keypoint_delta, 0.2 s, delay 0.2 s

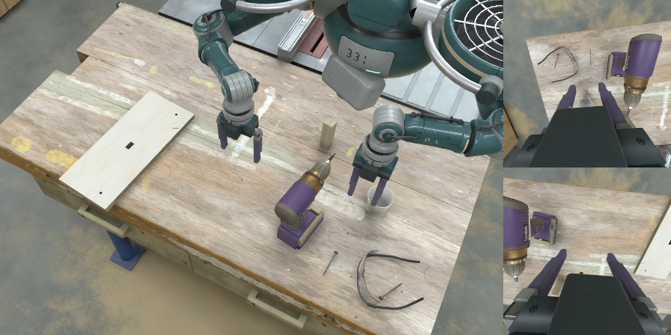R -37 1049 750, 0 100 0, -88 0 47, 80. L 241 1021 606, -6 99 -10, -88 0 48, 44. Camera 1300, -1 83 56, 100 1 0

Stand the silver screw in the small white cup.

R500500500 L488601500501494461461494480
